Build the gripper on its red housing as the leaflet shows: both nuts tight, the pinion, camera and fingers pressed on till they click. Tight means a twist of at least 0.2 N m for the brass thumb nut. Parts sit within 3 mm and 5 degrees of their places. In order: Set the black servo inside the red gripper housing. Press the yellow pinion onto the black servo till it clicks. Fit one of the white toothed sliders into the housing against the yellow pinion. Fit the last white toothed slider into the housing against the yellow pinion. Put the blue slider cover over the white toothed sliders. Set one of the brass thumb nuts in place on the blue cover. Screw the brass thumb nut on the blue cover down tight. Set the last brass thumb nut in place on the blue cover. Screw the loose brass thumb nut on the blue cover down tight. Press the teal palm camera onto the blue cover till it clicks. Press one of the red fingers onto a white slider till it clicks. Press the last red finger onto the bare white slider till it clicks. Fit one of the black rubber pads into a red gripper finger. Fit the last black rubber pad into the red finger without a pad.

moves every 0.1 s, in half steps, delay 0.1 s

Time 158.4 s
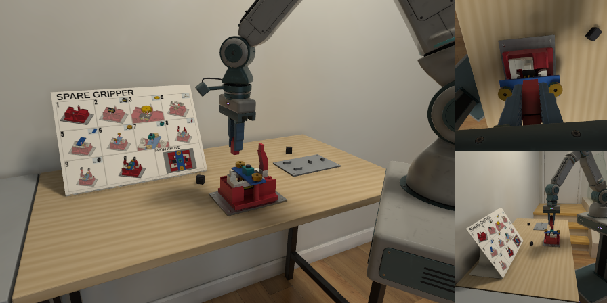C520 R506575432500600499457501590019e568453412

R497534498
R500512500
hold
hold
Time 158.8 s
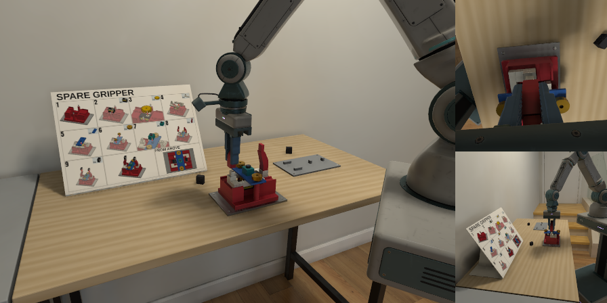C520 R505581431500600499457500590019e562457414

hold
R501508498501500498500
R501514498
R501518498501500498500
R500516500
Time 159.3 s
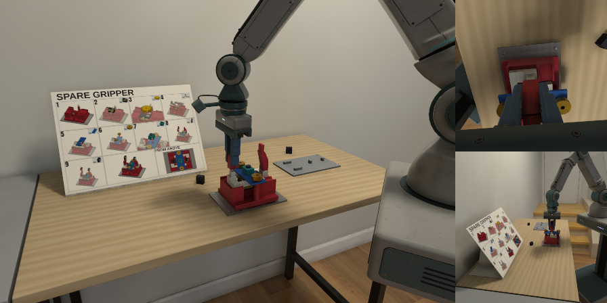C520 R505582431500600500457500590019e561458414

R500516500
R500516500
R500518500
R500518500
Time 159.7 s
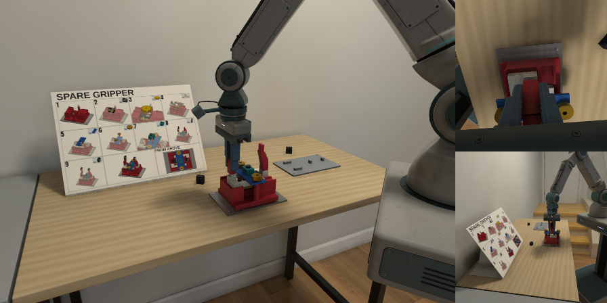C520 R505585431501600500457500590019e559460415

R500516500
R500520500
hold
hold
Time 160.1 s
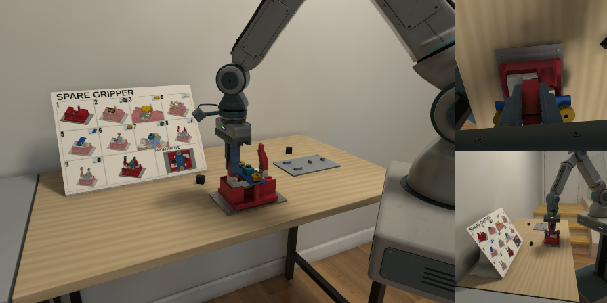C520 R505587431500600500457500590019e558460416

R500512500
R500506500
R500500500
R500494500
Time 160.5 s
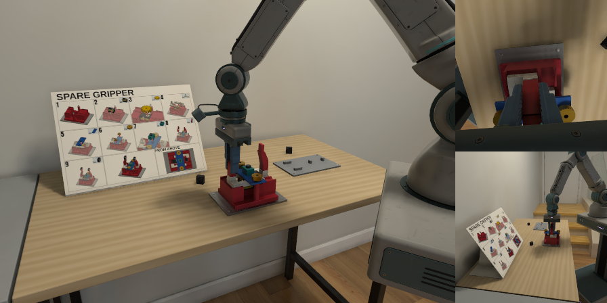C520 R505587431500600500457500590019e558460416

hold
hold
R500498500
R500502500501500498510
R500502500501500498509
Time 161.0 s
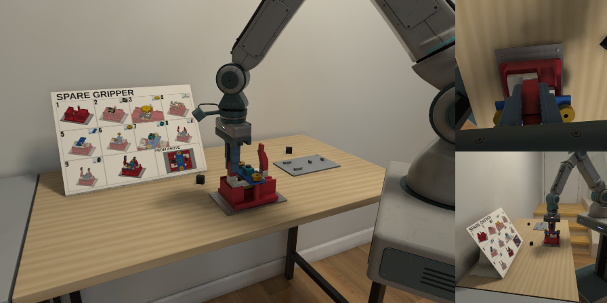C520 R505587431500600500457500590019e559460415

hold
hold
hold
hold
R500482500
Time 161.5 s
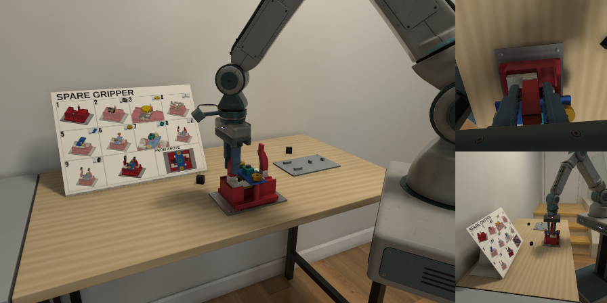C520 R505587431501600501457500590028e558460415

R500464500
R500448500
R501444498
R500442500
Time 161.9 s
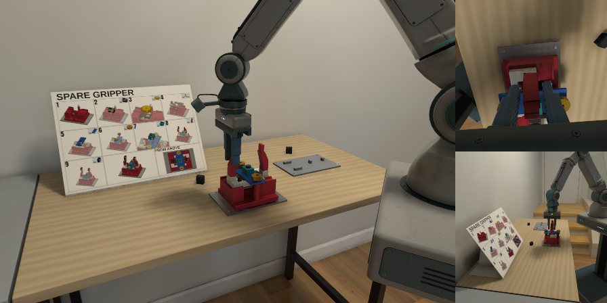C520 R505580431501600501457500590028e561457413

R504442505500500500513
R514454525500502500500
R530468550500504503500
R543484582504510508500
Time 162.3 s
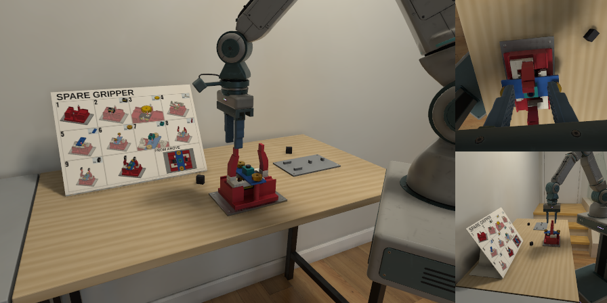C520 R506569433500600501458499591041e568453411

R555496604509516514500
R558506616518518523500
R559512622526520529500
R560514623527520528500
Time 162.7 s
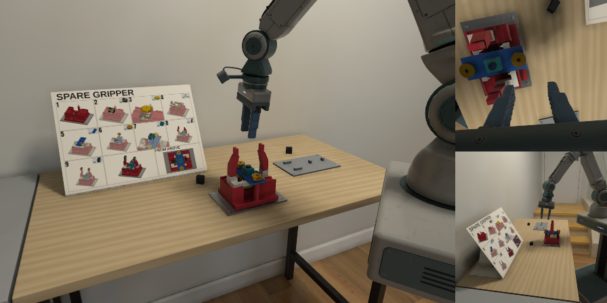C520 R517569454489599510468487594041e576450413

R561518621523520522500
R564524621516520512500
R565528617509522504500
R566530615506522499500
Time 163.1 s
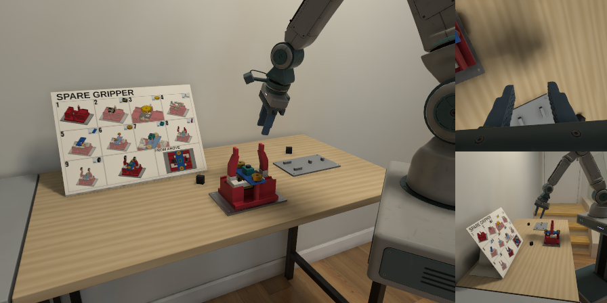C520 R530573478479594526484471594041e582451419

R566532612500520497500
R568538609487520490500
R569542605473520482500
R567550601464520481500
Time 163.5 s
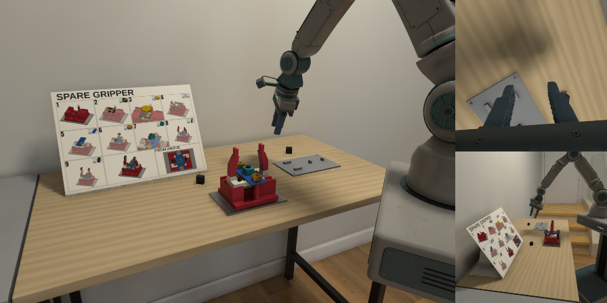C520 R542579498485595526496473596041e584458433

R563554595463520482500
R560564590472518487500
R551568581483516492500
R535566556492510497500
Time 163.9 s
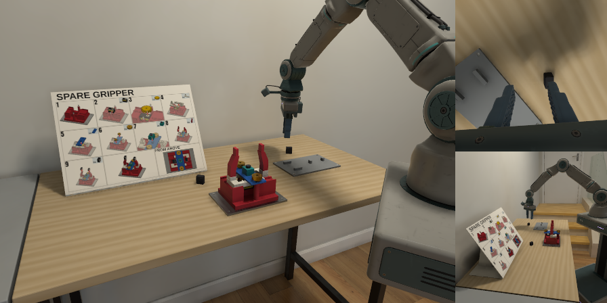C520 R556592519499600502508498600041e586476453

R520556533498506499500
R506532512
R500512503
hold
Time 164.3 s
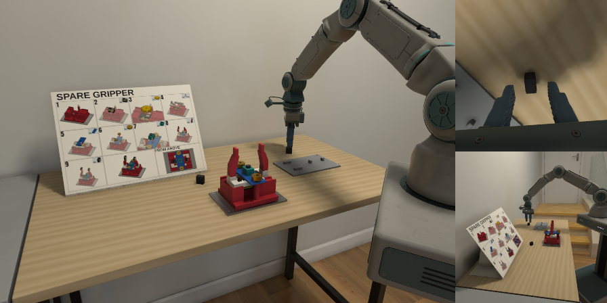C520 R560601525500600500513500599041e587488461

hold
hold
hold
R500514500
R498530499499498502500
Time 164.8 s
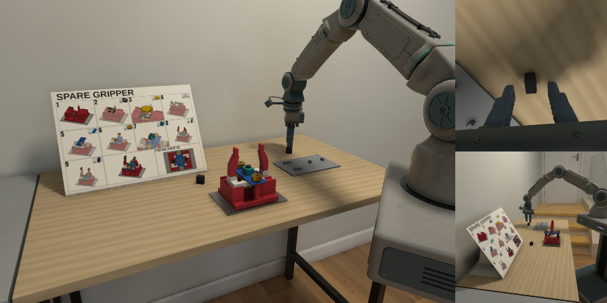C520 R560601525500600500512500599041e587488461

R500538497
R500532500
R501518498
hold
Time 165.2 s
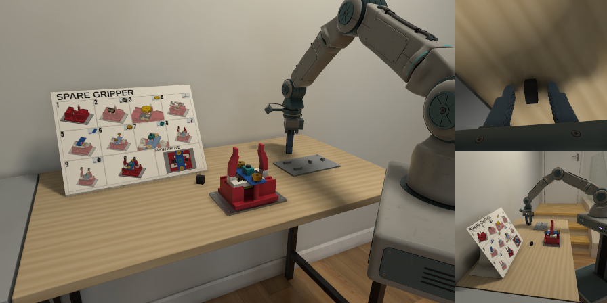C520 R560608525500600499512501599041e587492463

hold
R500500500500500500460
hold
hold
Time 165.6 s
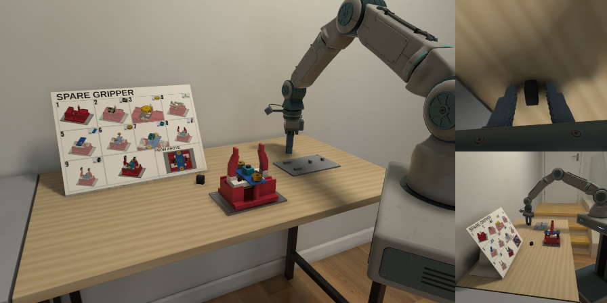C520 R560608525500600499512501599020e587492463

hold
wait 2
R498478499500502500500
R496454495502504501500
R487428480504510501500
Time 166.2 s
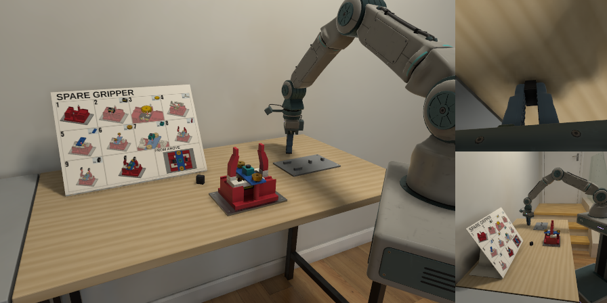C520 R560607525500600499512501599013e587492463

R477416460508518503500
R462412441517526508500
R454418428526530515500
R444426418532532521500
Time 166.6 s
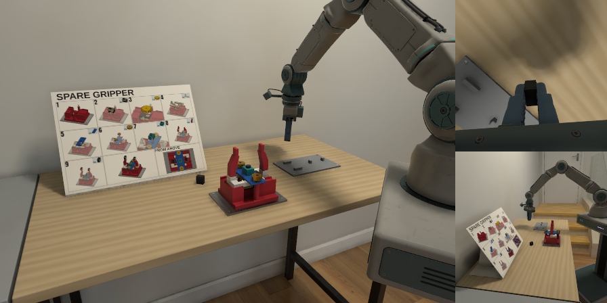C520 R556592518497600506523495597013e585477453

R442434411531532526500
R439442404520532527500
R439450399506530522500
R438458396494530518500
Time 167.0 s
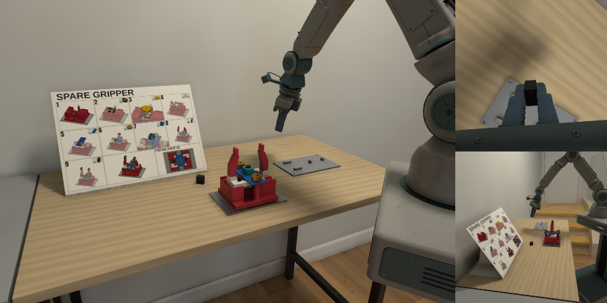C520 R544578501485595528546482587013e582458431

R436462392488530516500
R437466390485530514500
R439470389480530510500
R441476385471532498500
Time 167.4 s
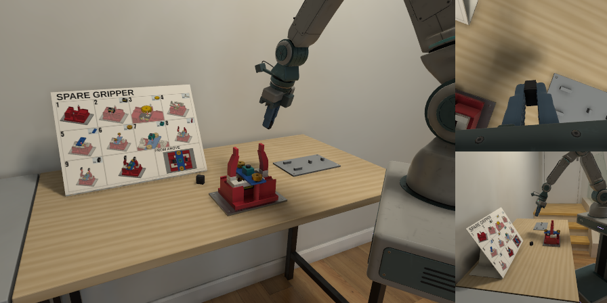C520 R531570479480594526565493575013e579450415

R443480382464532485500
R443484379464532478500
R443488382470532477500
R444494385479528482500
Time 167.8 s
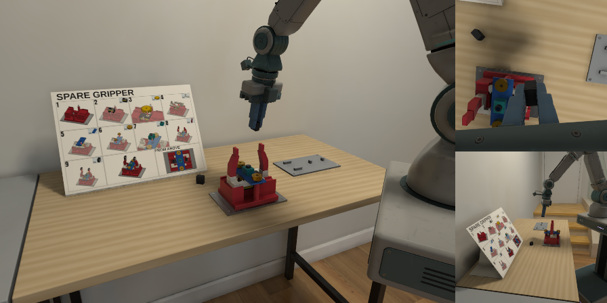C520 R519565456490599509581502559013e573449405

R445500393488524489500
R457512418495516494500
R471518446
R486516475
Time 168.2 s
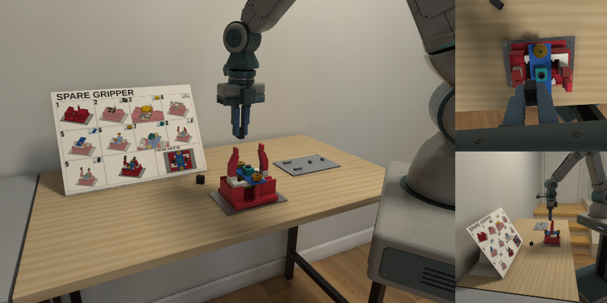C520 R509565435501600500590499544013e565450398

R493506492499500502500
hold
hold
R502500501
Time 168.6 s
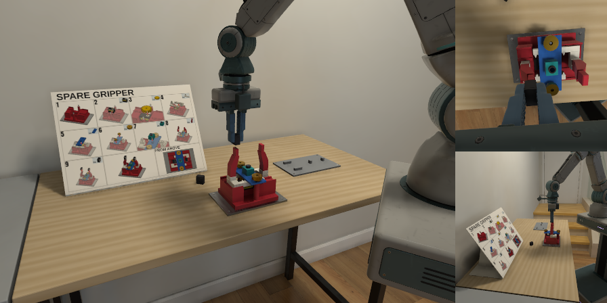C520 R507567432501600500590500544013e564451398

hold
hold
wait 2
R501508498502502501500
R502516497
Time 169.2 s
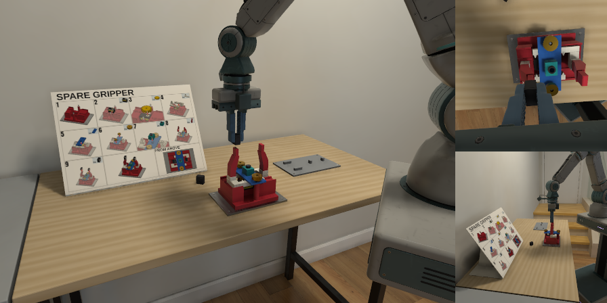C520 R507567432500600500590500544013e564451398

R502520497
R500518500
R500518500
R500524500
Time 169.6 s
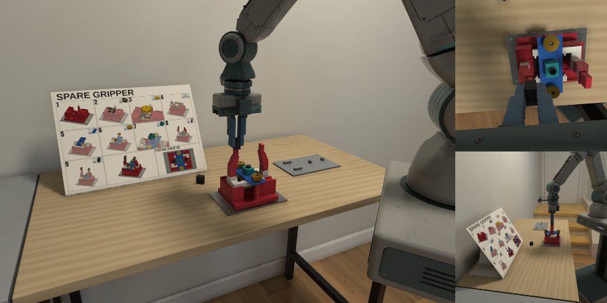C520 R507570432500600500590500543013e563452398

R501532498
R501536498
R500514500
hold
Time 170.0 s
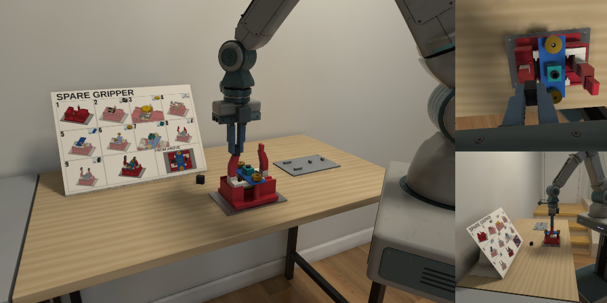C520 R507575432500600500590500543013e560453399

hold
R502502501501500498510
R500500500500500500509
R499498502500500500500
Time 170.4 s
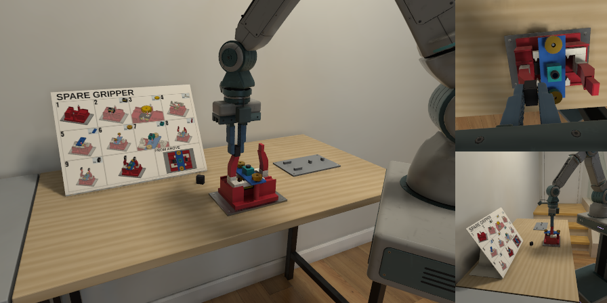C520 R507575432500600500590500543016e560454399

hold
hold
hold
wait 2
R500482500
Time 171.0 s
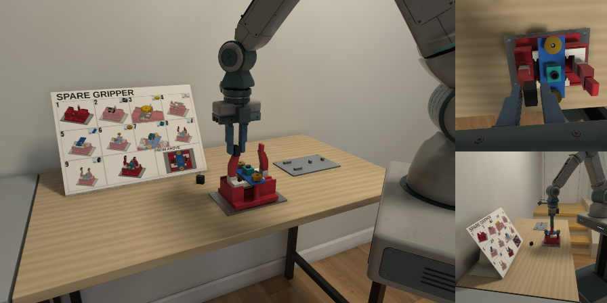C520 R507575432500600500590500543022e560454399

R499466502
R493458510502494504500
R482466521504484508518
R463492542510470517500
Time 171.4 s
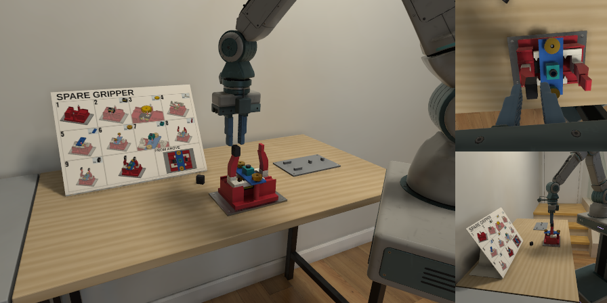C520 R506569433499600501589501545022e563452398

R449522561515458526500
R440550570521450526500
R440564570522446521500
R443576565519442514500
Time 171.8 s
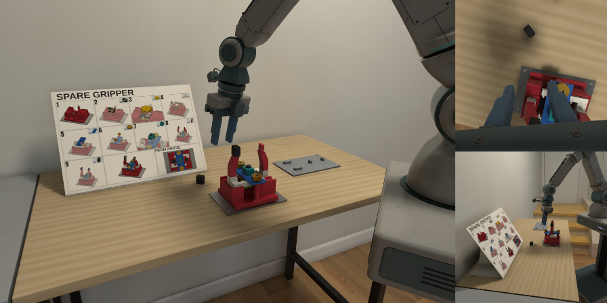C520 R496574445482598509571507570040e561454405

R449584561516442509500
R454590551514444508500
R461590538513450510500
R473576522508466509500
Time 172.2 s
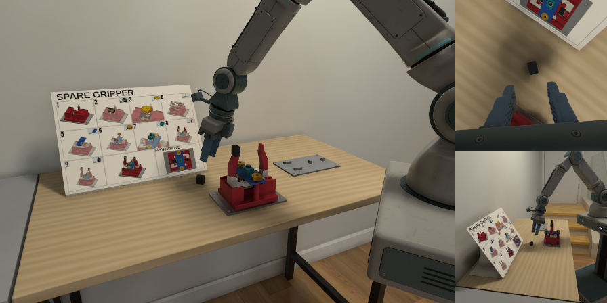C520 R486591456472595510539502592040e554466421

R486556512505482506500
R492528504
R499510502502498501500
hold
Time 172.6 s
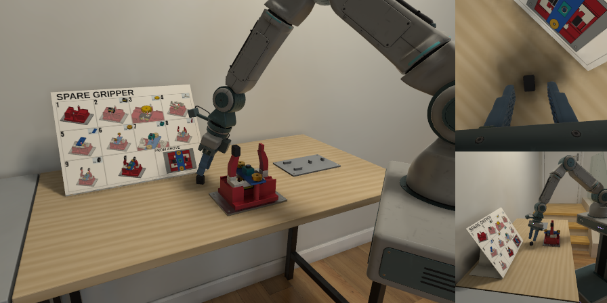C520 R483600459467594509527500596040e552475430

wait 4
R498500499
hold
hold
hold
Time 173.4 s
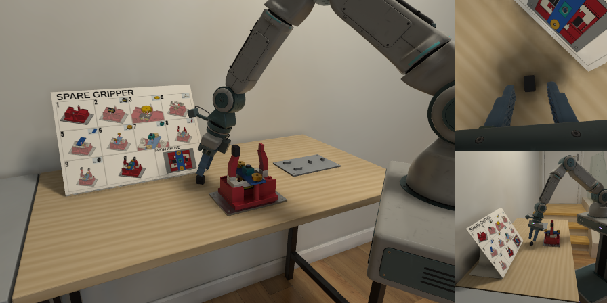C520 R483600458467594509527500596040e551475430

R496516499
R488532499498502499500
R487540500
R489532502
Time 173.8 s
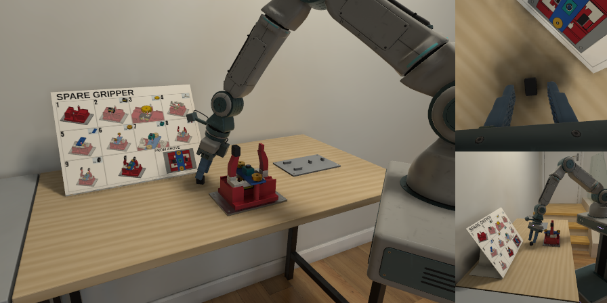C520 R482603458468594509527500596040e549477430

R494518501
hold
hold
R500498500500500500460
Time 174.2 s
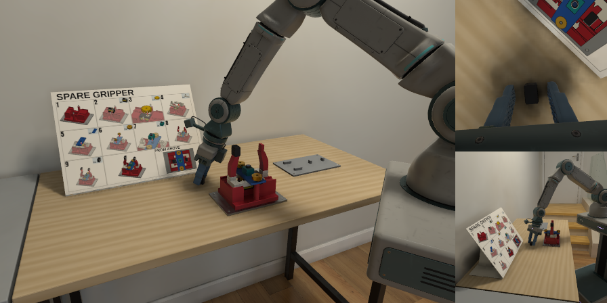C520 R481607459468594509528500596040e547481431

hold
R500500500
hold
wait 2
R501480498500502500500
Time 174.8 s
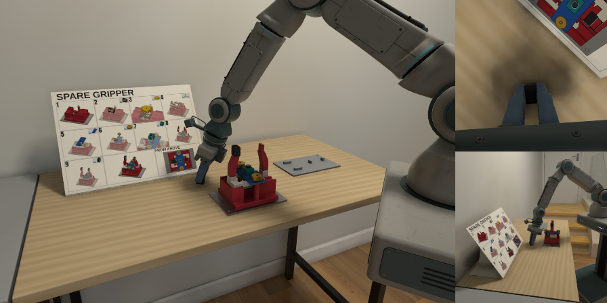C520 R481607459468594509528500596013e547481431

R504456498500508500500
R512428497501520498500
R525414494501530498500
R539402484500540500500
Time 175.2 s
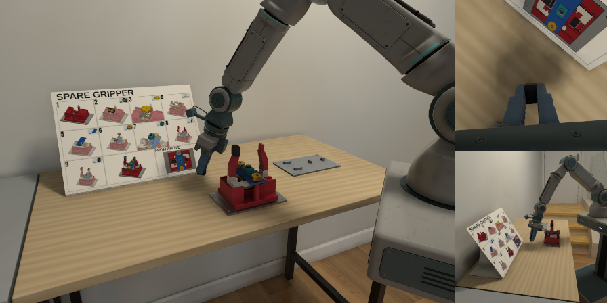C520 R482598458469594512536500593013e549475427

R557400478498546503500
R573406470494548505500
R584416465490548503500
R593428463493550500500
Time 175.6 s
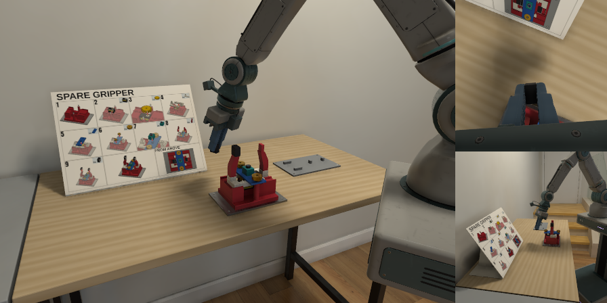C520 R494578453472594519563503577013e557459411

R598438459498550496500
R602450457503548492500
R603464460506544492500
R583488470506530495500
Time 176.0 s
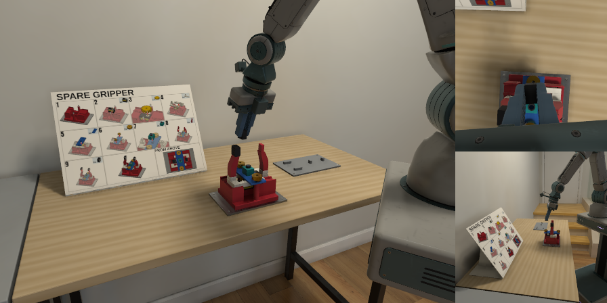C520 R514566445481595526585502552013e569447393

R557506478504516498500
R527512490
hold
hold
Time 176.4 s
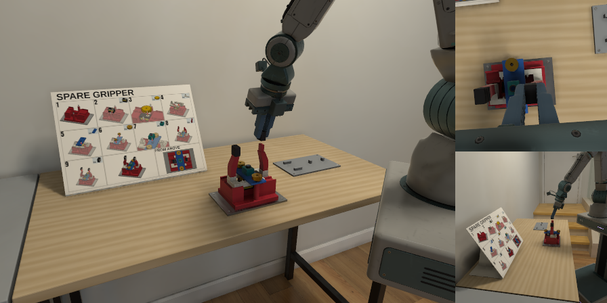C520 R524567441485594531590500543013e575444384

R500500500
hold
R501504498
R502512497
R502518497500500497500
R501518498
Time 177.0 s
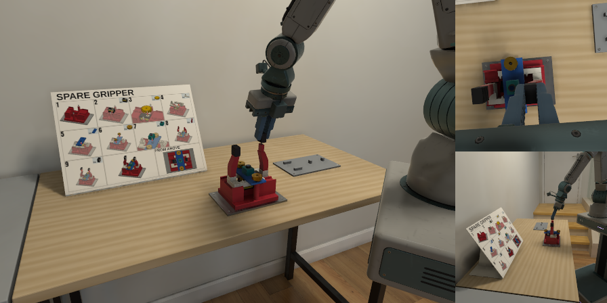C520 R524568441486594530590500543013e574445384

R498516499
R500520500
R500524500
R499524502
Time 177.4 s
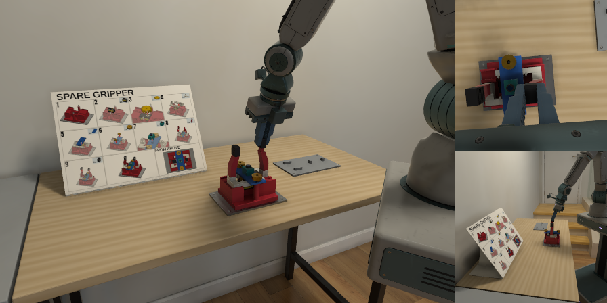C520 R524572440487594530590499543013e570446385

R500516500
R500508500
hold
hold
R500502500500500500510
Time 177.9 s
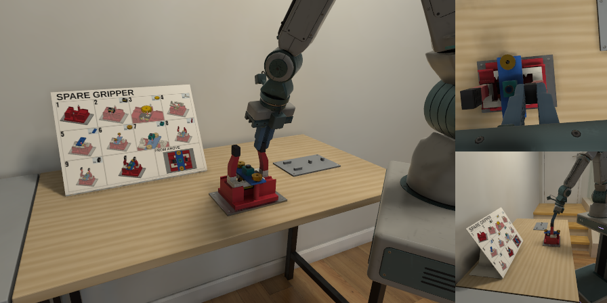C520 R524574440486594531590499543013e568447386

R500498500500500500509
R500480500
R501458498
R504436498
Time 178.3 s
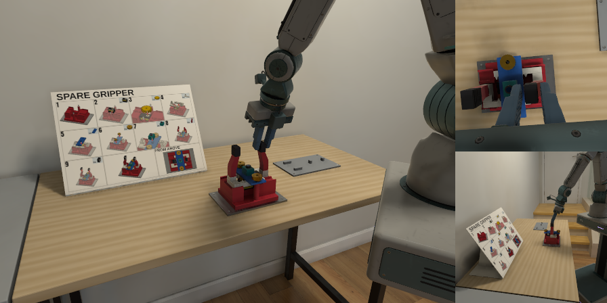C520 R524573440486594531590499543022e569447385

R508424496500500500540
R520416487500500500540
R533418480498500499540
R539438474498500499540
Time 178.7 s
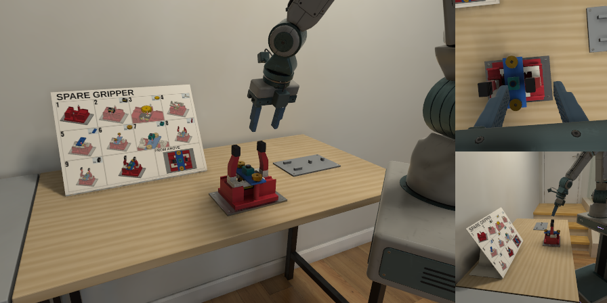C520 R526559439486594531590499543063e583442383

R538464476500502500530
R524488485
hold
R500500500
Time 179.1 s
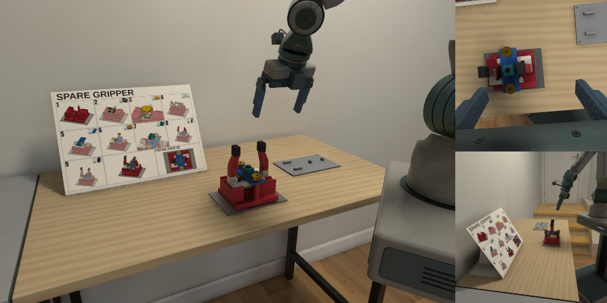C520 R532550435486594531591500542110e601439385

hold
hold
hold
hold
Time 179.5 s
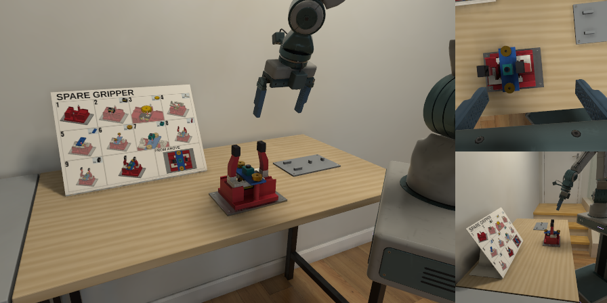C520 R533550435486594531591499542110e601439385

hold
hold
hold
hold
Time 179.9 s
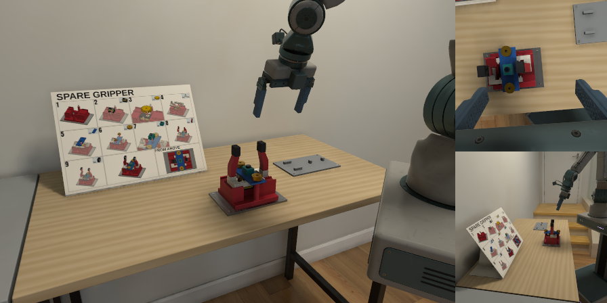C520 R532550435486594531591499542110e601439385

hold
hold
hold
hold
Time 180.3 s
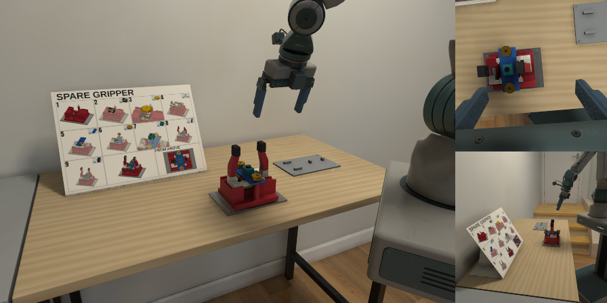C520 R532550435486594531591499542110e601439385

done
